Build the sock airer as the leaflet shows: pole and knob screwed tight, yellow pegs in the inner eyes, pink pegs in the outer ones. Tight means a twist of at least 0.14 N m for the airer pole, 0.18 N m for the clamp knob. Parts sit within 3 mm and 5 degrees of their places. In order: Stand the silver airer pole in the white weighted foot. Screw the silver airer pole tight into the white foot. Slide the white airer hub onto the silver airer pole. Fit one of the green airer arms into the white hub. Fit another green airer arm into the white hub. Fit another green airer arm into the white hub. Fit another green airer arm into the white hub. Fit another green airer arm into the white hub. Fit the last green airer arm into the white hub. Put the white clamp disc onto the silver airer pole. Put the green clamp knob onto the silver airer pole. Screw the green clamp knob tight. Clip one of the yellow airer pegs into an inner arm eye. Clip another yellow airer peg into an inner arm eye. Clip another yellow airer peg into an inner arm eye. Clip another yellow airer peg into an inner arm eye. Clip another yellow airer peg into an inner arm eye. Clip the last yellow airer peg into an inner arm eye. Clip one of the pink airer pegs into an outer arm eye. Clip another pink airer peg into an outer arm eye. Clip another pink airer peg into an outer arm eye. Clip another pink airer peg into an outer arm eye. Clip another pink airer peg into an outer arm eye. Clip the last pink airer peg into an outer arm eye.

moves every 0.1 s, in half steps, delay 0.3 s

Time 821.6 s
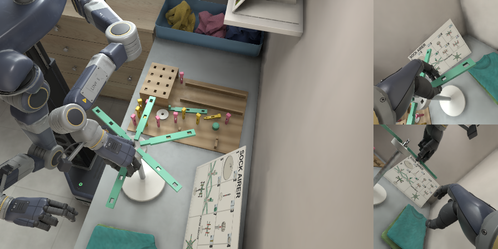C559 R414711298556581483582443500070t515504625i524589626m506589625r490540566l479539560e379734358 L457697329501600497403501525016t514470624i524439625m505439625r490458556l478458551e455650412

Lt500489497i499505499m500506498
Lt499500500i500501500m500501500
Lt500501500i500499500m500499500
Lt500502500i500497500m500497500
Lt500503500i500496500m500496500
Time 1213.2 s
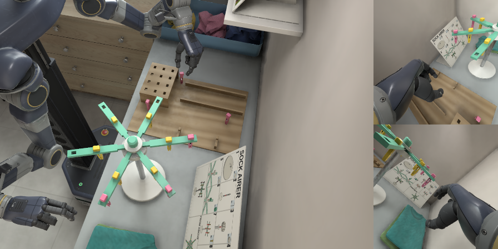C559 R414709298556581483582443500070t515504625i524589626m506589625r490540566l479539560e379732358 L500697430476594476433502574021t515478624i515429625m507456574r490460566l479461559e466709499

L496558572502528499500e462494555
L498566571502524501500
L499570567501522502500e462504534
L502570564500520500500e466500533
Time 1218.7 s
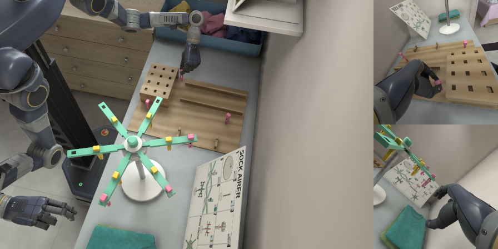C559 R414709298556581483582443500070t515504625i524589626m506589625r490540566l479539560e379732358 L500751474467594493481501598004t515467624i516442626m507456565r490459558l479460553e441717515

hold
L500486500
L502468499
L501452498
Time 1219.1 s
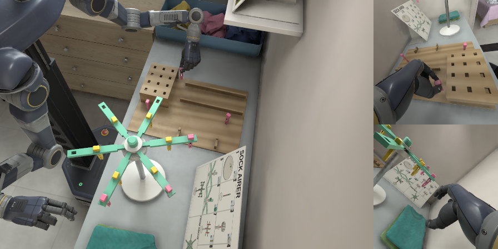C559 R414709298556581483582443500070t515504625i524589626m506589625r490540566l479539560e379732358 L500749475467594493481501598004t515467624i516442626m507456565r490458558l479459552e442716516

L500436494e517474524
L496422487e521454544
L489414478e522446546
L477416465e518448539
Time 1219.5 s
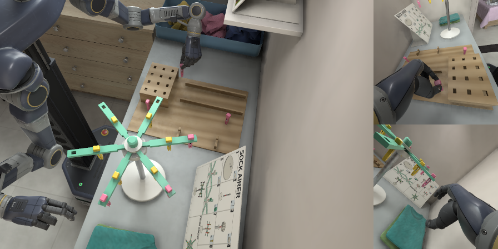C559 R414709298556581483582443500070t515504625i524589626m506589625r490540566l479539560e379732358 L501740474467594493481501598004t515467624i516442626m507456565r490458558l479459552e443715517

L468424453501500502500
L463432446e518478505
L462438440
L459442437498502501500
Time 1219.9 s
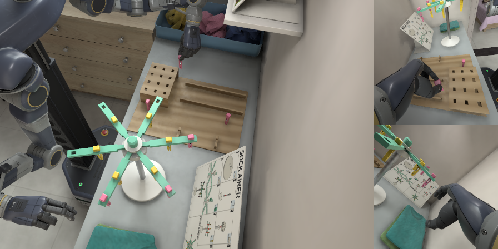C559 R414709298556581483582443500070t515504625i524589626m506589625r490540566l479539560e378732357 L497721468467594493481500598004t515467624i516442626m507456565r490458558l479459552e448704526

L456442434e531482493
L454440434
L454442436499500502500
L454444436
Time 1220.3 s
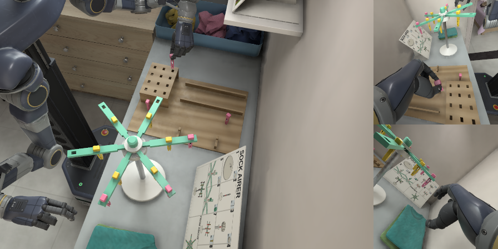C559 R414709298556581483582443500070t515504625i524589626m506589625r490540566l479539560e379732358 L489707454466594494482500598004t515467624i516442626m507456565r490458558l479459552e453700526

L454444436
L454448434e550458477
L456452434
L454454434
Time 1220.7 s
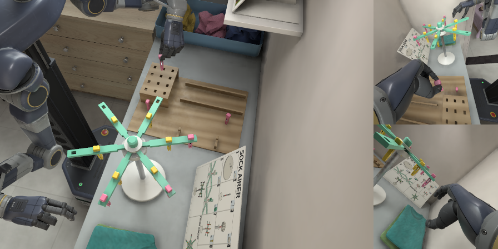C559 R414709298556581483582443500070t515504625i524589626m506589625r490540566l479539560e378732357 L479693440465594494482500598004t515467624i516442626m507456565r490458558l479459552e462694523

L451454433
L451454431
L453454430
L454460428
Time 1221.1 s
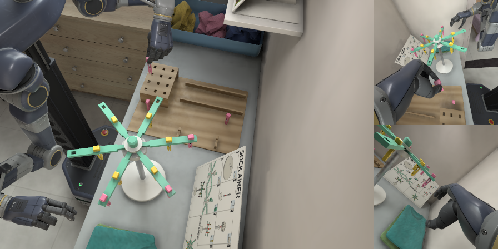C559 R414709298556581483582443500070t515504625i524589626m506589625r490540566l479539560e378732357 L469682425465594494482500598004t515467624i516442626m507456565r490458558l479459552e473684516

L452466427
L449474423
L447482419
L449490417
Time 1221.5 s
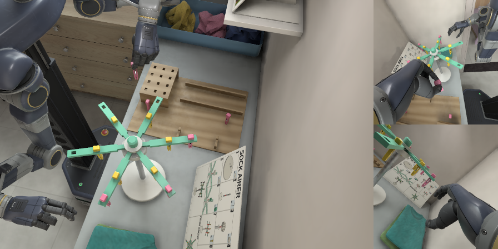C559 R414709298556581483582443500070t515504625i524589626m506589625r490540566l479539560e378732357 L459672409465594494482500598004t515467624i516442626m507456565r490458558l479459552e484672502

L449494419
L450496421e503458418
L450496421
L449498419
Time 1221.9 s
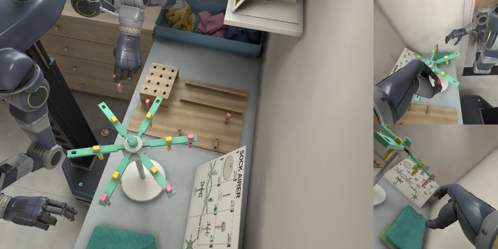C559 R414709298556581483582443500070t515504625i524589626m506589625r490540566l479539560e378732357 L448668391465594494482500598004t515467624i516442626m507456565r490458558l479459552e490662484

L451502416
L451508418e480476418
L450514421
L449520423
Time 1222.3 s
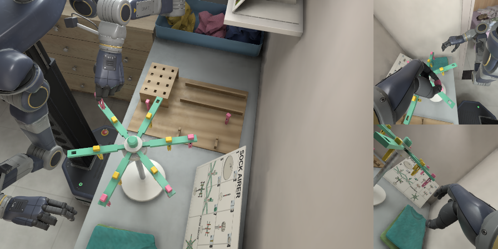C559 R414709298556581483582443500070t515504625i524589626m506589625r490540566l479539560e378733357 L437667373465593494482500598004t515467624i516442626m507456565r490458558l479459552e490654464

L449526425
L455530432e469498436
L463534444
L474532460
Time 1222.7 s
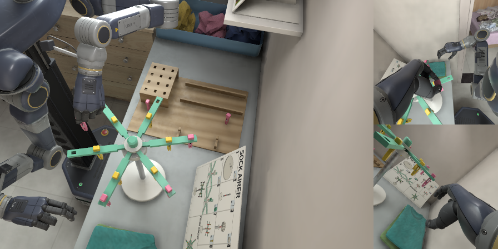C559 R414709298556581483582443500070t515504625i524589626m506589625r490540566l479539560e378733357 L426669355465593494482500598004t515467624i516442626m507456565r490458558l479459552e484650446

L483526476
L493514490
L498506499
hold
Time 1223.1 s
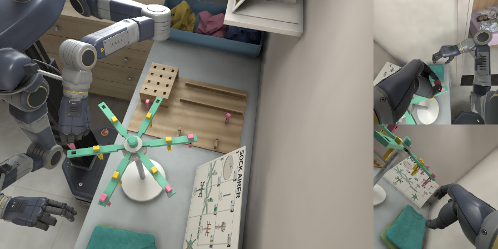C559 R414709298556581483582443500070t515504625i524589626m506589625r490540566l479539560e379732358 L418675343465594494482500598004t515467624i516442626m507456565r490458558l479459552e478651434

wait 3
L499504504
Lt502492498
hold
hold
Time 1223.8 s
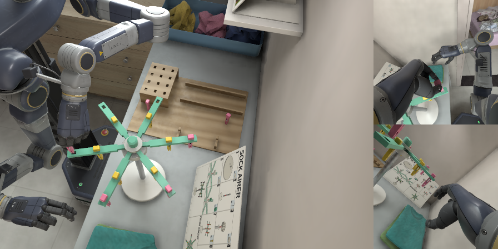C559 R414709298556581483582443500070t515504625i524589626m506589625r490540566l479539560e378732358 L418676342465593493482500598004t515467624i516442626m507456565r490458558l479459552e477652432

L499504502
L499510504
L499514504
L499512502
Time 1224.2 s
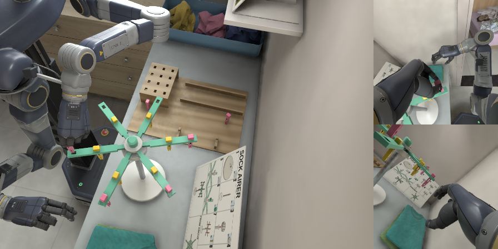C559 R414709298556581483582443500070t515504625i524589626m506589625r490540566l479539560e378732358 L418677343465593493482500598003t516467624i516442626m507456565r490458558l479459552e477652432

L499508502
L499508502
L499510502
L499512502
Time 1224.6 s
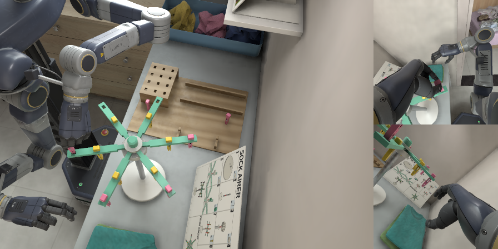C559 R414709298556581483582443500070t515504625i524589626m506589625r490540566l479539560e378732358 L418679343465593493482500598003t516467624i516442626m507456565r490458558l479459552e477653433

L499512502
L499512502
L501514502
L501514502
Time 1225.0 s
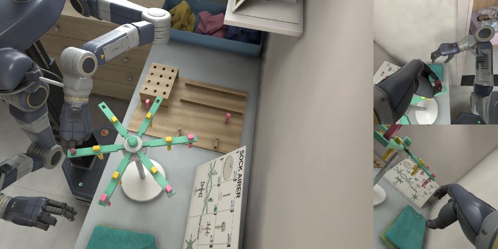C559 R414709298556581483582443500070t515504625i524589626m506589625r490540566l479539560e378732358 L418680343465593493482500598003t516467624i516442626m507456565r490458558l479459552e478654433

L499512502
L499512502e501498502
L499514502
L499514502
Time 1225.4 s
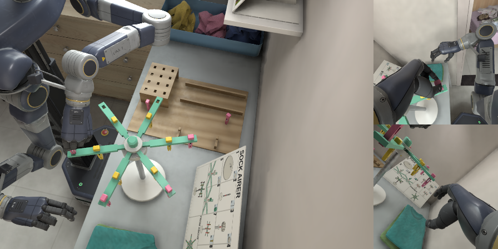C559 R414709298556581483582443500070t515504625i524589626m506589625r490540566l479539560e378732358 L418683343465593493482500598003t516467624i516442626m507456565r490458558l479459552e478655433

L499514502
L499514504
L499514504
L499514502
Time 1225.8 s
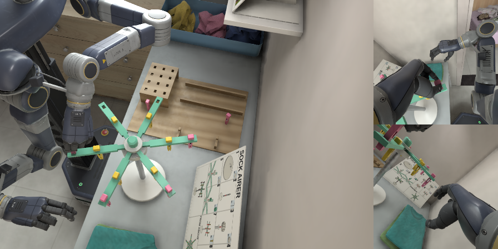C559 R414709298556581483582443500070t515504625i524589626m506589625r490540566l479539560e378733357 L418685343465593493482500598003t516467624i516442626m507456565r490458558l479459552e478656433

L498514501t500492498
L498514501
L499514502
L499512502
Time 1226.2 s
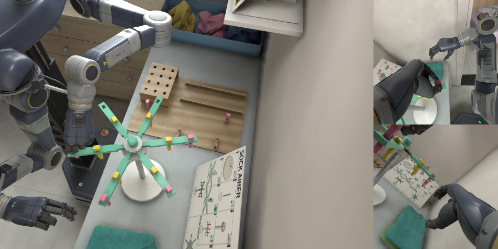C559 R414709298556581483582443500070t515504625i524589626m506589625r490540566l479539560e378733357 L418688343465593493482500598003t516467624i516442626m507456565r490458558l479459552e478657434

L501512502
L499514502
L499514504
L499514504
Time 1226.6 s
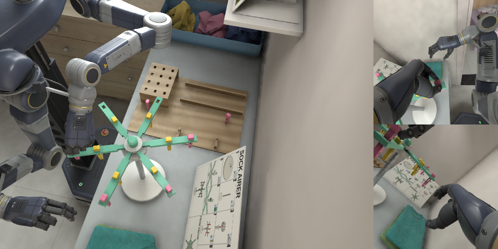C559 R414709298556581483582443500070t515504625i524589626m506589625r490540566l479539560e378733357 L418690343465593493482500598003t516467624i516441626m507456565r490458558l479459552e478659434

L499512502
L499510502
L501510502
L501510502
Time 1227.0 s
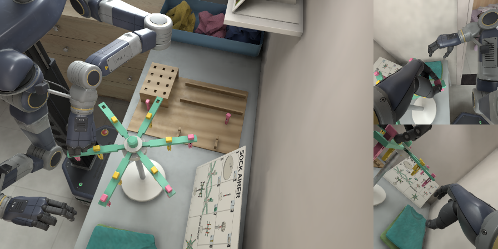C559 R414709298556581483582443500070t515504625i524589626m506589625r490540566l479539560e378733357 L418693343465593493482500598003t516467624i516441626m507456565r490458558l479459552e479660434

L499508502
L499508502
Le500494500
L499504502
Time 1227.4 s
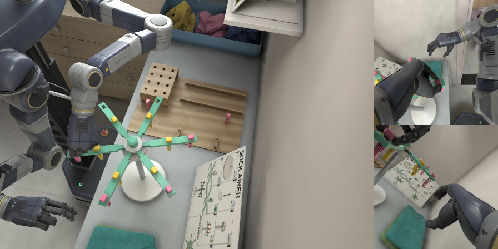C559 R414709298556581483582443500070t515504625i524589626m506589625r490540566l479539560e378733357 L418694343465593493482500598003t516467624i516441626m507456565r490458558l479459552e479661434

L499504502
hold
hold
Lt500494498i501506498
